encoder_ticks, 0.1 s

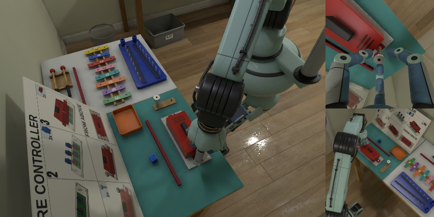R joints -41 30 89 -9 53 -61, 393 356 871, 0 0 -100, -30 96 0, 34, tips 0 -25 146, 22 13 147, -22 12 146. Torso joints 185. Camera 573 555 1420, -19 -56 -81, -94 33 -1
1579,2387,3063,1946,2653,1353,34,0,-25,146,22,13,147,-22,12,146,185

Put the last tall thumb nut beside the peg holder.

1579,2389,3060,1946,2655,1654,34,0,-25,146,21,12,147,-21,12,146,184
